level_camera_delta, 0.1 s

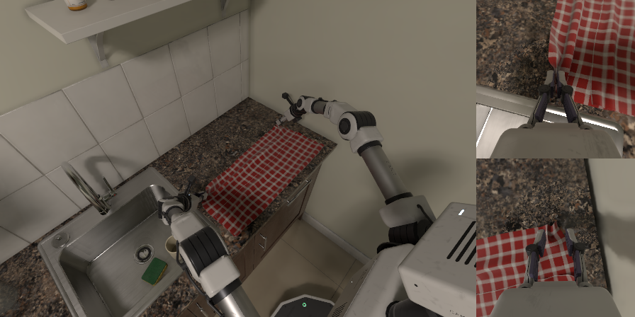R 205 861 987, -36 82 45, 79 0 62, 36. L -177 877 540, 38 67 64, 86 0 -51, 4. Camera 1835, -3 76 64, 100 3 0

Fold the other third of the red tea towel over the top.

R491510509504498502500 L500500500500500500503
